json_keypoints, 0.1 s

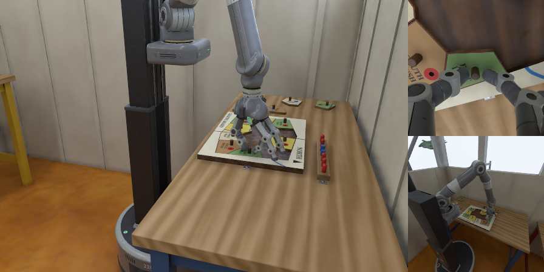R 440 -326 45, 4 -2 -100, 94 -34 4, 18, tips 0 -22 176, 30 106 171, 0 19 179, -30 106 170. Base. Camera 586 -1352 517, -27 88 -39, 96 29 1
{"arm": {"points": [435.5, -322.9, 164.4, 421.8, -319.0, 43.8, 457.6, -332.2, 45.3], "thumb": [0.0, -22.1, 175.8], "index": [30.3, 106.2, 170.5], "middle": [0.0, 19.4, 178.5], "ring": [-30.3, 105.9, 170.1]}, "base": [0.0, 0.0, 0.000]}

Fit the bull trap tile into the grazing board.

{"arm": {"points": [435.5, -323.0, 167.3, 417.3, -317.4, 46.4, 462.2, -333.9, 48.4], "thumb": [0.0, -28.1, 175.8], "index": [30.3, 122.2, 159.5], "middle": [0.0, 25.4, 178.5], "ring": [-30.3, 121.9, 159.1]}}
